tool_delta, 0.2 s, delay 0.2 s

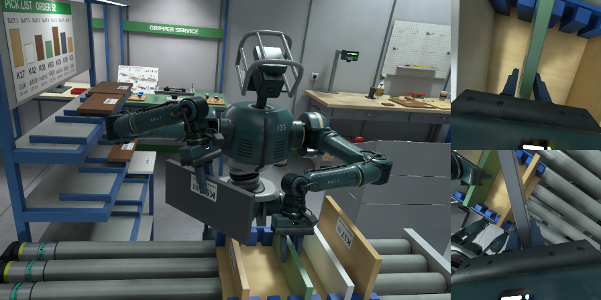R -15 407 749, 23 96 -18, -62 0 -79, 18. L 234 598 726, 3 96 -29, -99 0 -12, 30. Base. Camera 1580, 3 37 93, 100 -8 0

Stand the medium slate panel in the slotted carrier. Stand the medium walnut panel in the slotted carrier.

R523490507496499515490 L510499462500500500500 B500500500
